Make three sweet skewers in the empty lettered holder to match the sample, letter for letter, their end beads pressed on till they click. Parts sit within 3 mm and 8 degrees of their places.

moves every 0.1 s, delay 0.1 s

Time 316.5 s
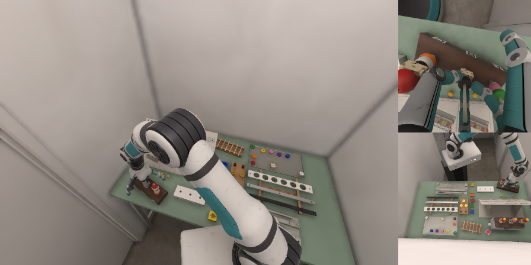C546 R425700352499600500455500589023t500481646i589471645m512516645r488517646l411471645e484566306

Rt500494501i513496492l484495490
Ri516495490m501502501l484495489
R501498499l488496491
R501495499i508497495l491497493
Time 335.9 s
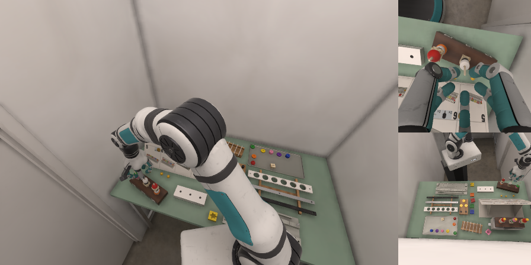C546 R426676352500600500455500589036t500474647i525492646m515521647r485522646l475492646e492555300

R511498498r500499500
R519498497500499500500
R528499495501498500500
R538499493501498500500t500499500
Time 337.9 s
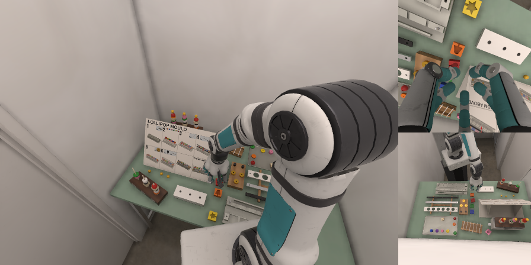C546 R520679350500600505436496576035t500474647i525492646m515520647r485521646l476492646e533537285

R552506523501497499500
R550508526501496499500
R547509529501496498500
R544509533501496498500
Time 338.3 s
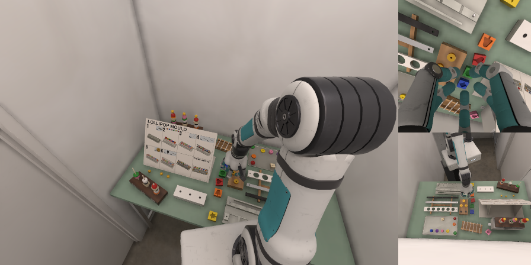C546 R542683359500600506431495573035t500474647i525492646m515520647r485521646l476492646e539540295

R542508536501496499500
R538508539501497499500
R535508542502497499500
R531508545502496499500
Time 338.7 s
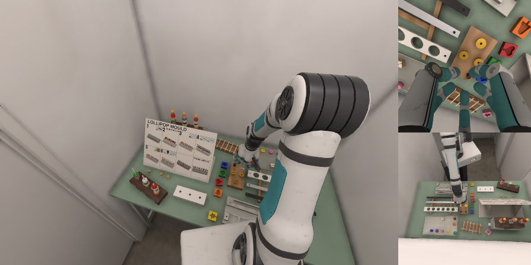C546 R558686375501600507428496569035t500474647i525492646m515520647r485521646l476492646e546546308

R529508546501496499500
R527508547501496499500
R526508548502497499500
R524508547502497499500
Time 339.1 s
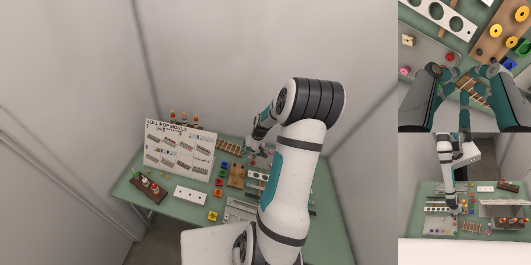C546 R571690395501600508423495564035t500474647i525492646m515520647r485521646l476492646e552557321

R523508545502497500500
R521508542502497500500
R519510538501497499500
R517515531501497499500
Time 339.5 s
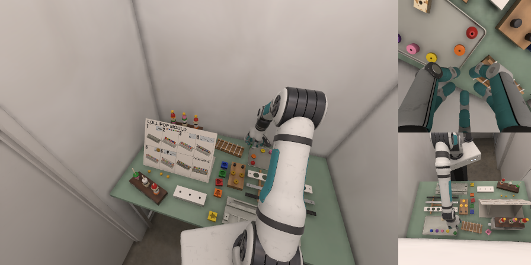C546 R581694414500600510421495561035t500474647i525492646m515520647r485521646l476492646e557570332

R515520524
R510524514
R505525506
R502523502
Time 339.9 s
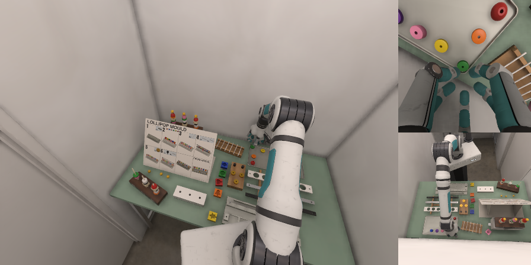C546 R586704423501600510419495559035t500474647i525492646m515520647r485521646l476492646e560582339

R501520501
R500517500
R500513499
R500509499
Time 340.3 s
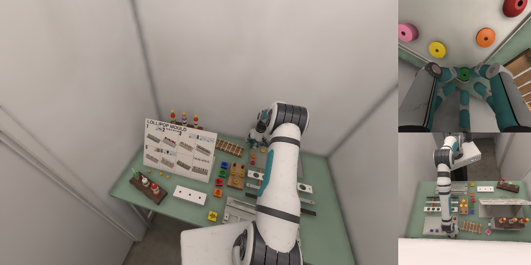C546 R587712424501599510419495559035t500474647i525492646m515520647r485521646l476492646e561587341

R500505499
hold
hold
hold
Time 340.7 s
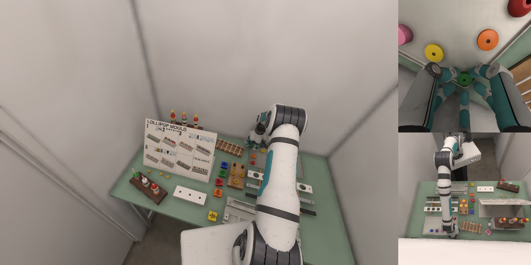C546 R587715424501599510419495559035t500474647i525492646m515520647r485521646l476492646e561588341

hold
hold
R498499499
hold
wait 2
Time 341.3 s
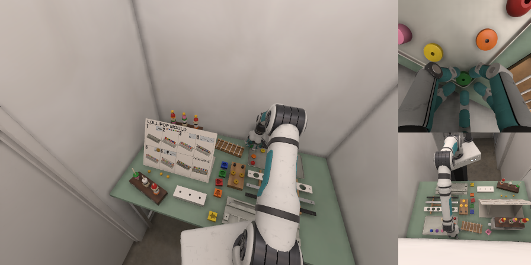C546 R586715424501599510419495559035t500474647i525492646m515520647r485521646l476492646e561588341

R500501499
R500503499
R500504500
R501503500
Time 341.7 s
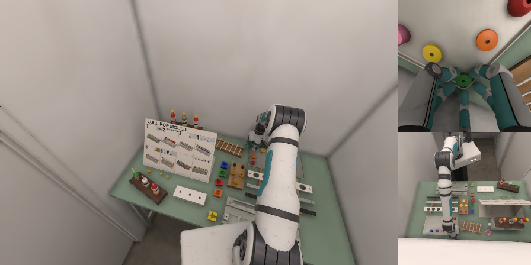C546 R586716424501599510419495559035t500474647i525492646m515520647r485521646l476492646e561589342

hold
R500500499
R499499498499499501500
R499499496497499502500
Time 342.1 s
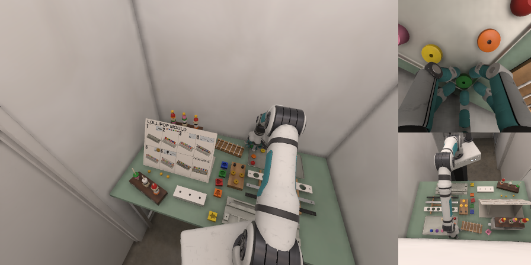C546 R586717424500600510419495559035t500474647i525492646m515520647r485521646l476492646e562590342

R500499496497499502500
R500500496497498501500
R501499496497497501500
R501499496497497501500
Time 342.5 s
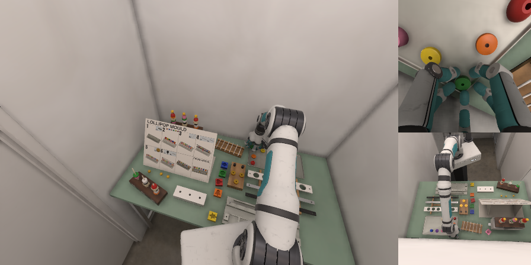C546 R586717422498600505418496556035t500474647i525492646m515520647r485521646l476492646e562591342

R501499496498496501500
R501499496499496501500r501500501
R501499496499496500500m501500500
R501499496499495500500
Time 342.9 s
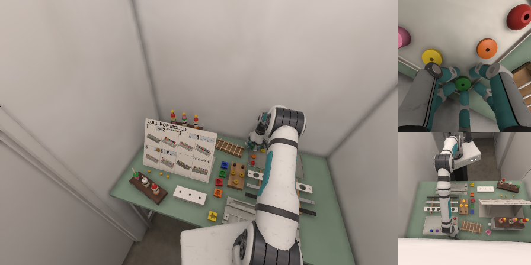C546 R587716421497600502415496552036t500474647i525492646m515523647r485521647l476492646e563592342

R501499496499494500500m501498499
R502499496499494499500m500497499
R502499496500494499500m500495499
R502499496500495499500m499494498
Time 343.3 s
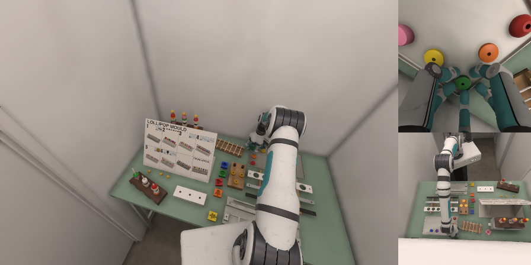C546 R587716420497600501410497544036t500474647i525492646m516524648r485520647l476492646e563591342

R502499497500497499500
Rm499493497
Rm499493497r499502500
Rm498492497
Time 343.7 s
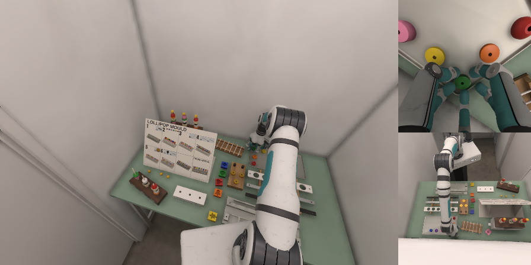C546 R588716419498600501409498542035t500474647i525492646m516523647r486519646l476492646e563591342

Rr499503501
Rm498493498r499503501
Rm498494498r499503501
hold
R500498499
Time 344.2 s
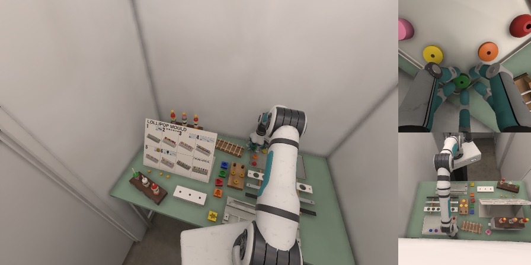C546 R588716419498600501409498542035t500474647i525492646m516520647r485521646l476492646e563591342

R500497500
Rm499498499r500501500
R501498500m500503501r500499500
R501499500m501505502
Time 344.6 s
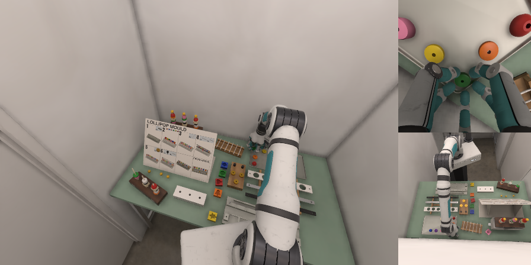C546 R588716420498600501409498542033t500474647i525492646m514516645r485522647l476492646e563591342

R502499500
R503499499
R503499499
R502499498
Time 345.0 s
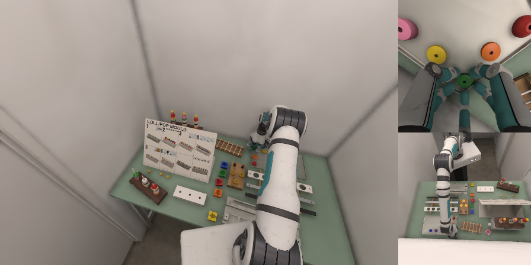C546 R589716420498600501409498542035t500474647i525492646m515520647r485521647l476492646e563591342

R502500498
R502500497500499500500
R502501497
hold
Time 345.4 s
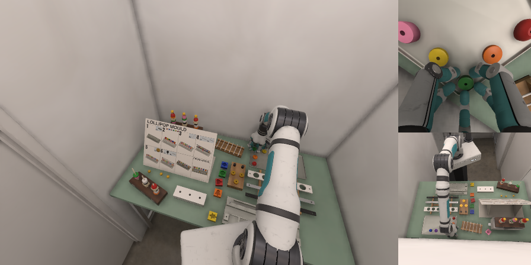C546 R590716419498600501409498541035t500474647i525492646m515520647r485521647l476492646e564592342

hold
hold
R500499498500499500500
R500499497
R501499496500499499500
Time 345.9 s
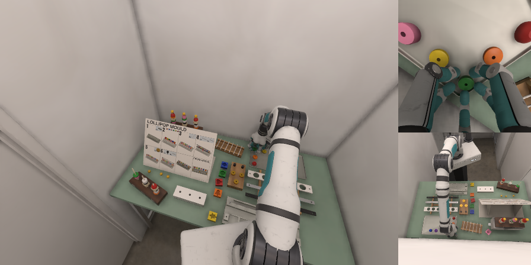C546 R590717419498600501409498540035t500474647i525492646m515520647r485521647l476492646e564591342

R502499495500498499500
R502499495
R502499495500498500500
R501499496
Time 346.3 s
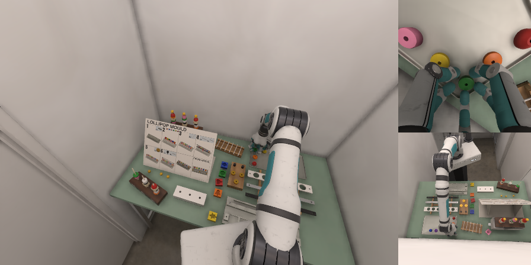C546 R591717417499600501407498538035t500474647i525492646m515520647r485521647l476492646e564590341

R501499496500499499500
R502499496500499499500
R501499497
R501499498500499500500
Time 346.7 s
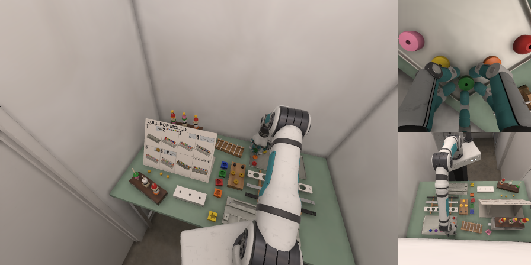C546 R592717416499600501407499537035t500474647i525492646m515520647r485521647l476492646e565590341

hold
hold
hold
R498499500
R497499501
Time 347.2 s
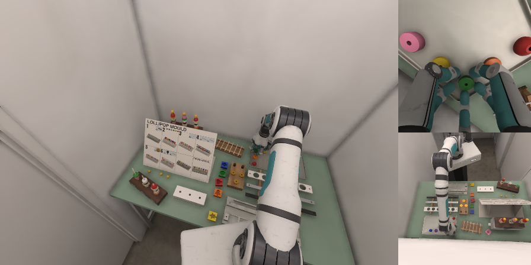C546 R591717416499600500407499536035t500474647i525492646m515520647r485521647l476492646e565590341

R496500501
R497501500
R498502500
R499502499
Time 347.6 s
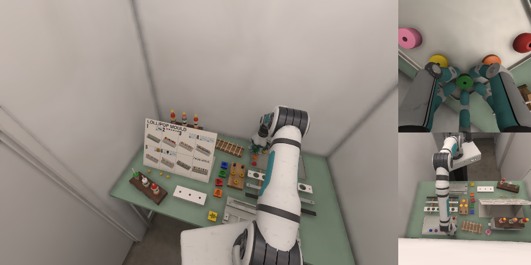C546 R590717417499600500407499536035t500474647i525492646m515520647r485521647l476492646e564590341

hold
hold
R501500498
R502500498
Rr501499500
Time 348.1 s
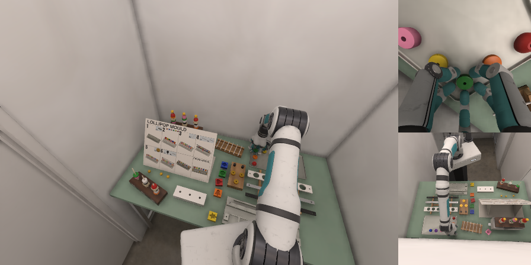C546 R591718416499600501407499536035t500475646i525492646m515520647r485521647l476492646e564590342

hold
hold
R500501499
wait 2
R499500499t500503501i498501501m498497500r502497500l502501501
R499499499t500505500i496501500m497496500r503496500l504501500
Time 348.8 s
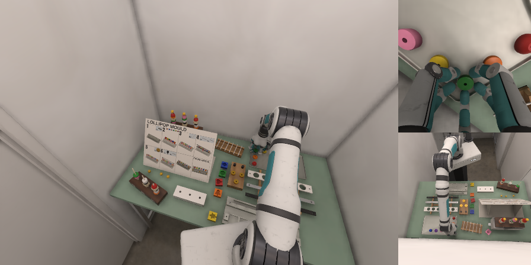C546 R591718416499600500407499536033t500475647i524492646m515520647r486520647l476492646e564591342

Rm497496500r503495500
Rt500506500i495502500m497495500r503495500l505502500
Rt500501500i496501500m500499500r500499500l505502500
Ri498501500r500500499l501500500
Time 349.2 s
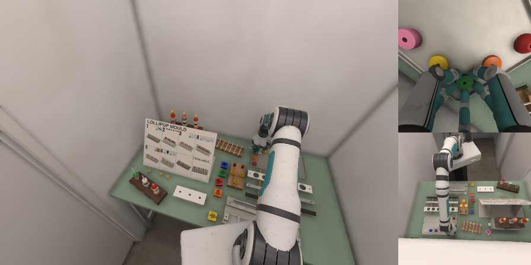C546 R591717416499600501407499536027t500478648i521493647m513518648r487517648l480494648e564590342

Rt500505497i495502497m495493496r505493496l505502497
Rt500510495i490503494m491488493r509488493l511503494
Rt500513493i485505491m489485490r511485490l515505491
Rt500512494m490486491r510486491
Ri487505493m490487491
R500498499
R500495499
R500491499
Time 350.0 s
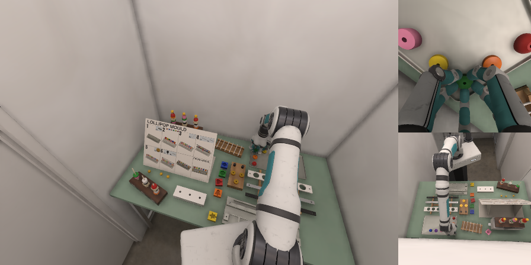C546 R591717416499600500407499536023t500480646i519494646m512516647r488516646l481494646e564590341

R500489499
R500488499
R500489499
R500493499
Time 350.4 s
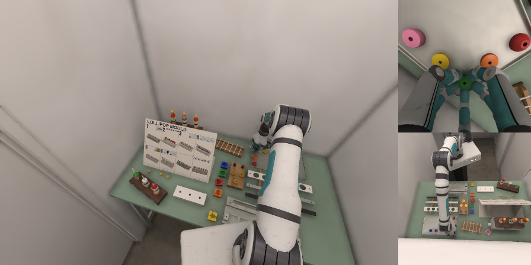C546 R591713416499600501407499536023t500480646i519494646m512516647r488516646l481494646e564587340

hold
hold
R499495498
R498492497500501499500
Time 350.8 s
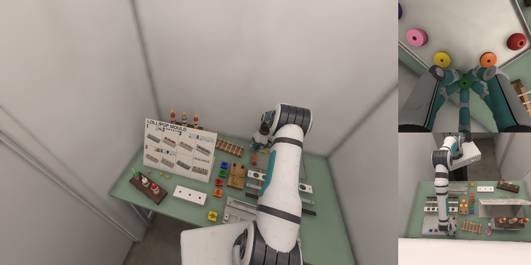C546 R591712416499600500407499536023t500480646i519494646m512516647r488516646l481494646e564586340

R497486496
R496482495500502500500
R493476491500503501500
R490473486499503500500
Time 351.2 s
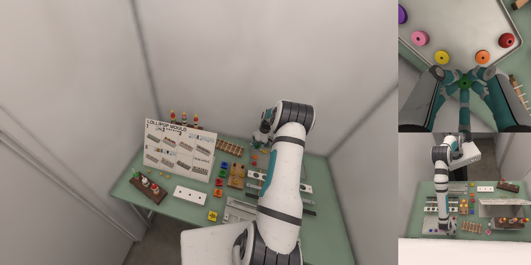C546 R589705414500600501408499539023t500480646i519494646m512516647r488516646l481494646e562580337

R484472479500504500500
R479474471500505500500
R474479463500505500500
R470483458499505500500
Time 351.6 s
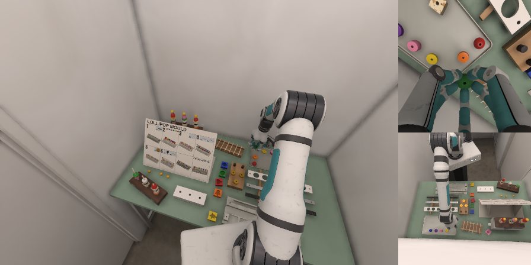C546 R580694403500600501411500545023t500480646i519494646m512516647r488516646l481494646e557565328

R468485456499505501500
R469485456500505501500i487504493m489488492
R468485456500505500500
R467486456499505500500
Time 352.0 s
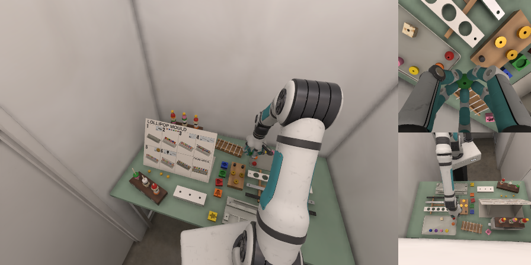C546 R567688384500600501414500551023t500480646i519494646m512516647r488516646l481494646e549552315

R465486458499505500500
R463487460499506501500
R460487462499506501500
R458487464499505501500
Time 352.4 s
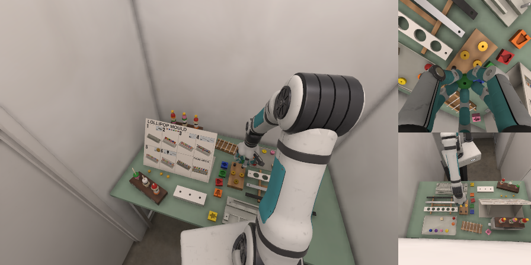C546 R550682367500600501419500559023t500480646i519494646m512516647r488516646l481494646e541542301

R456488468500505500500
R454489472500506500500
R453489475499505501500
R452489477499505501500
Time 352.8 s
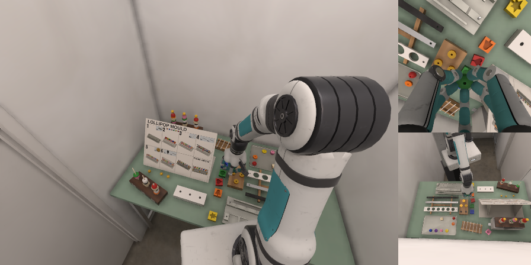C546 R531678355501600501424500565023t500480646i519494646m512516647r488516646l481494646e535538289

R450490480499505501500
R448491482500505501500
R447492485500505501500
R447492488499506501500
